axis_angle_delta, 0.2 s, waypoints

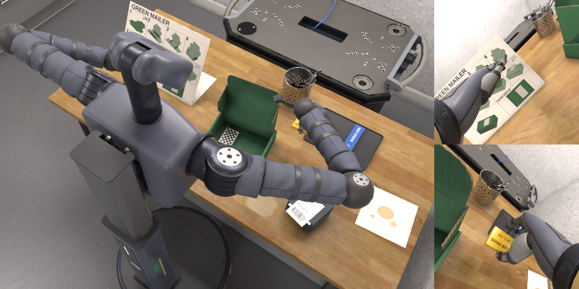R 531 -259 931, 0 -4 -100, 100 6 0, 45, tips 15 10 124, 21 70 125, 4 70 125, -13 69 122, -28 84 109. L 402 343 918, 25 -7 -97, -93 26 -26, 29, tips 55 -104 74, 27 -144 97, 4 -153 102, -18 -145 98, -40 -123 86. Base. Camera -338 -490 2063, 45 32 -83, 59 -81 0

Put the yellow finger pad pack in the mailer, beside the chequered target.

right position: -3.5 2.4 3.0; rotation: -1.00 0.00 0.00 1.0; gripper: 3.0; thumb: -0.1 1.9 -0.2; index: 0.0 -0.9 -0.2; middle: 0.0 -0.4 -0.1; ring: 0.0 -0.3 -0.1; little: 0.0 -0.1 0.0
left position: 0.0 0.0 0.0; gripper: 2.9; thumb: 0.0 0.0 0.0; index: 0.0 0.0 0.0; middle: 0.0 0.0 0.1; ring: 0.0 0.0 -0.1; little: 0.0 0.0 0.0
base: 0.0 0.0 0.0
